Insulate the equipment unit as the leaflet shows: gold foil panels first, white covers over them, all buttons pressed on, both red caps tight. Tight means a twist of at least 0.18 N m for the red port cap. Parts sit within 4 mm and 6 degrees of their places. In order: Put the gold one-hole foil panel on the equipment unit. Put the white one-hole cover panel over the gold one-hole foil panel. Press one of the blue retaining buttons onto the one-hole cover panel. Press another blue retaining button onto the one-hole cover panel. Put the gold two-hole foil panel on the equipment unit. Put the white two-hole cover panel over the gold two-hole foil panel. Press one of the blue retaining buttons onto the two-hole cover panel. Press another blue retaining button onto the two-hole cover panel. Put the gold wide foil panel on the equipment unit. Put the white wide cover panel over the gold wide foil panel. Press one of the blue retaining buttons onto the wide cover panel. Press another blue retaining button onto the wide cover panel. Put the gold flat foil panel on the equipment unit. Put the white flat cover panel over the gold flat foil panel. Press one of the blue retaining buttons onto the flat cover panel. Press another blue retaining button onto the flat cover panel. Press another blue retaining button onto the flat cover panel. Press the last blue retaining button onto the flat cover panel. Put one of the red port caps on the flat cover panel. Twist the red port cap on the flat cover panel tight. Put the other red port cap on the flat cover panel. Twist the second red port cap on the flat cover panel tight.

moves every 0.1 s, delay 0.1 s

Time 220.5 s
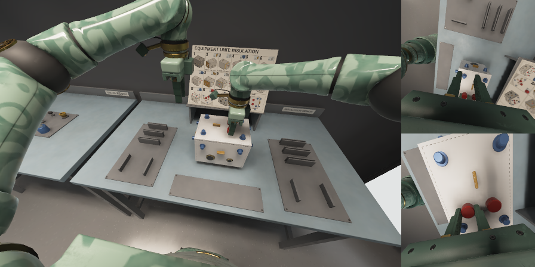C545 R528590343499600501517499598029e576518290 L482556345499600500517500599028e421519311

R499500498500486500511
R499500498500472500500
R499500499500460500500
R500500500500452500500
R500500500500449500500
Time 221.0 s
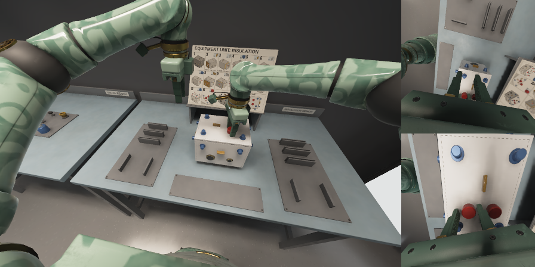C545 R528590343499600501482499598040e577521290 L482555345499600500517500599028e421519311

R500500499500449500500
R500500499501449499500
R500500499501449500500
R500499500500449500500
R500500500500448499500
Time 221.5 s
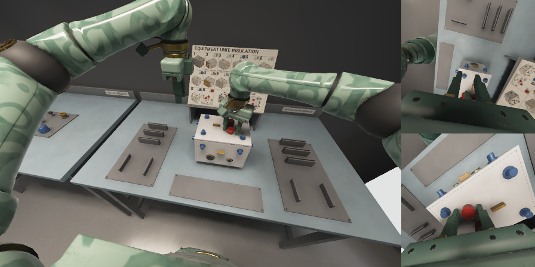C545 R528590343499600500409499541040e580529291 L482555345499600500517500599028e421519311

R499500499501448499500
R500500499501449500500
R500499499500449500500
R500500500500449500500
R500500500501449500500
